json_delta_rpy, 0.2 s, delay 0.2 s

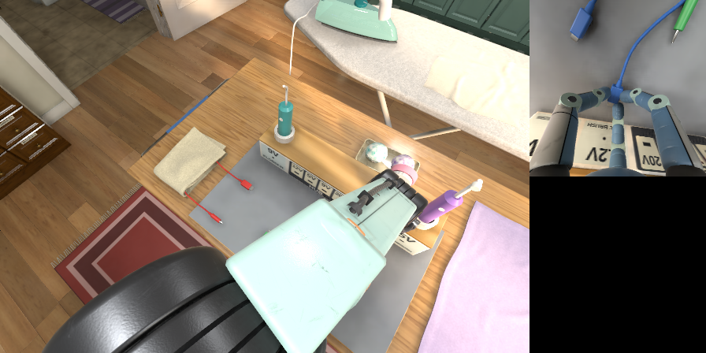R 589 -218 39, -1 0 -100, 42 91 0, 15, tips 0 -20 147, 10 7 144, -13 8 145. Base. Camera 379 -141 661, 37 25 -89, 51 -86 -3

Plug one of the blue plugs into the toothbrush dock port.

{"arm": {"position": {"x": 0.6, "y": 6.7, "z": -1.3}, "rotation": {"roll": 0.0, "pitch": 0.0, "yaw": 3.5}, "grip": 0.00}}
